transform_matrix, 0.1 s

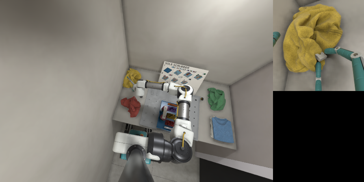R 593 129 811, 57 31 -76, -41 -69 -59, 94, tips 0 -111 194, 21 12 200, -22 12 200. Base. Camera 49 5 1902, 40 7 -92, 16 -99 0
matrix: 0.707 -0.411 0.575 0.593 -0.652 -0.693 0.308 0.129 0.272 -0.593 -0.758 0.811; gripper: 0.094; thumb: 0.000 -0.111 0.194; index: 0.021 0.012 0.200; middle: -0.022 0.012 0.200
base: 0.000 0.000 0.000

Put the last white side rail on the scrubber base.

matrix: 0.707 -0.411 0.575 0.593 -0.653 -0.693 0.307 0.129 0.272 -0.593 -0.758 0.811; gripper: 0.091; index: 0.015 0.009 0.199; middle: -0.016 0.009 0.199
